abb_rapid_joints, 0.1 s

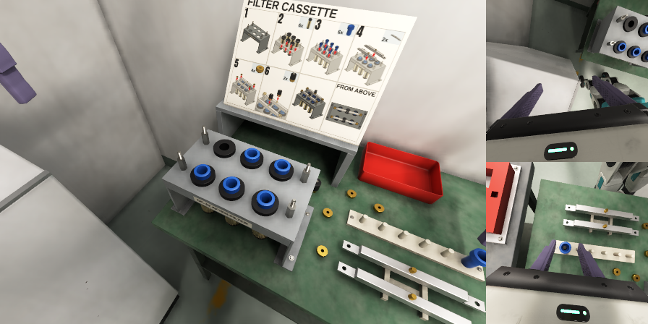R joints 88 71 -108 64 -74 97 -165, 347 -543 120, -39 19 -90, 42 91 1, 56. L joints -17 125 35 94 125 -99 23, 399 388 428, 0 0 -100, 0 -100 0, 128. Torso joints 407. Base. Head 3 49. Camera 148 4 593, 65 4 -76, 5 -100 0
T_ROB_R: MoveAbsJ [88.1,71.2,-107.7,63.5,-74.2,97.1,-165.0], vmax, fine, tool0;
T_ROB_R: g_MoveTo 55.6;
T_ROB_L: MoveAbsJ [-17.5,125.1,35.1,93.8,124.7,-99.5,22.9], vmax, fine, tool0;
T_ROB_L: g_MoveTo 128.0;
Set_torso [407.2];
Set_base [0.0,0.0,0.0];
Set_head [3.1,49.3];

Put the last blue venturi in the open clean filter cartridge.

T_ROB_R: MoveAbsJ [87.1,70.3,-109.0,62.6,-73.9,95.1,-166.0], vmax, fine, tool0;
T_ROB_L: MoveAbsJ [-17.5,125.0,35.0,93.9,124.6,-99.4,22.9], vmax, fine, tool0;
Set_base [0.0,0.1,0.0];
Set_head [3.3,49.3];
